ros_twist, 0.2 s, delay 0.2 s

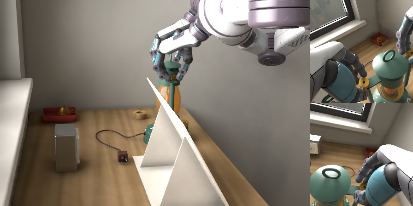R 604 -361 261, 8 25 -97, 96 -29 0, 21, tips 23 39 152, 33 76 153, 9 83 155. L 605 -202 262, -6 -28 -96, -98 20 0, 20, tips 20 -39 152, 34 -83 155, 9 -75 153. Base. Camera 823 1136 598, -11 -95 -30, -99 11 3

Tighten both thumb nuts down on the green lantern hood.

right_twist: {linear: {x: -0.001, y: -0.007, z: 0.000}, angular: {x: 0.00, y: -0.01, z: 1.28}}
right_gripper: {position: 0.032}
right_thumb: {thumb_x: -0.002, thumb_y: -0.006, thumb_z: 0.000}
right_index: {index_x: 0.005, index_y: 0.007, index_z: -0.004}
right_middle: {middle_x: 0.000, middle_y: -0.005, middle_z: 0.002}
left_twist: {linear: {x: -0.012, y: -0.008, z: 0.000}, angular: {x: 0.01, y: 0.00, z: 1.58}}
left_gripper: {position: 0.033}
left_thumb: {thumb_x: 0.000, thumb_y: 0.000, thumb_z: 0.000}
left_index: {index_x: -0.005, index_y: 0.005, index_z: -0.002}
left_middle: {middle_x: 0.000, middle_y: 0.000, middle_z: 0.000}
cmd_vel: {linear: {x: 0.000, y: 0.000}, angular: {z: 0.00}}
